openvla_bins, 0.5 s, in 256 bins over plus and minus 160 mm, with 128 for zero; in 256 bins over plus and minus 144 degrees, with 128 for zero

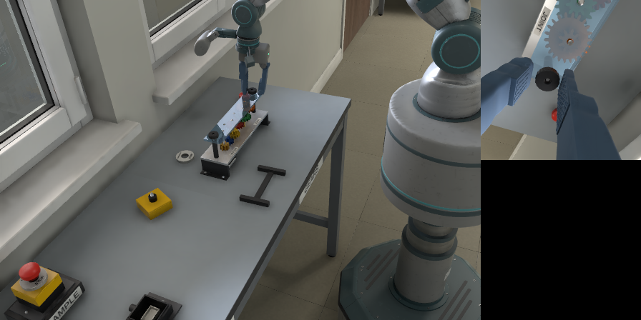R 21 -215 1463, -1 77 64, -97 -15 17, 34. Base. Camera 858, -8 -79 -61

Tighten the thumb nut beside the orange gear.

133 135 119 124 86 95 95 128 128 128
